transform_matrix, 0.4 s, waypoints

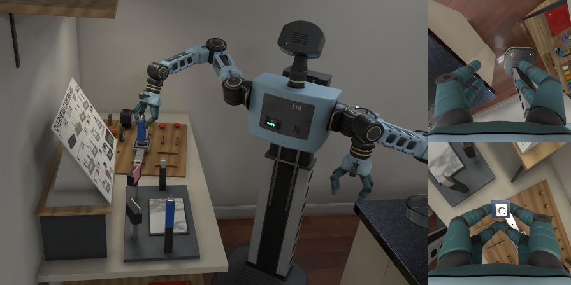R 248 -548 246, 37 -2 -93, 6 -100 5, 19, tips 19 -16 129, 19 19 130, -19 6 130, -19 -3 131. L 360 300 300, 0 0 -100, 0 -100 0, 60, tips 19 38 131, 19 -38 131, -19 -37 131, -19 38 131. Base. Camera 1510 353 978, -81 -37 -46, -46 89 9
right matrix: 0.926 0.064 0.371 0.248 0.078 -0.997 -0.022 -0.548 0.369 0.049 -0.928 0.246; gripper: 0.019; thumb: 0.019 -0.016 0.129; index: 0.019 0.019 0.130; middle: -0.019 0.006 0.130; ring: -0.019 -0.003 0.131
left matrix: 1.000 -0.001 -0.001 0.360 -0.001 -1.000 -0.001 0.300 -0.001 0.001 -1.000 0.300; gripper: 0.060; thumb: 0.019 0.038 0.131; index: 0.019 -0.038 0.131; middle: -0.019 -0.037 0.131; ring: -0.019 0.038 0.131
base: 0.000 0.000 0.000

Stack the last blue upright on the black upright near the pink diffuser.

right matrix: 0.787 0.518 0.335 0.304 0.496 -0.854 0.157 -0.428 0.368 0.042 -0.929 0.248; gripper: 0.004; thumb: 0.019 0.010 0.116; index: 0.019 -0.025 0.098; middle: -0.019 -0.034 0.095; ring: -0.019 0.036 0.094
left thumb: 0.019 0.039 0.131; index: 0.019 -0.037 0.131; middle: -0.019 -0.038 0.131
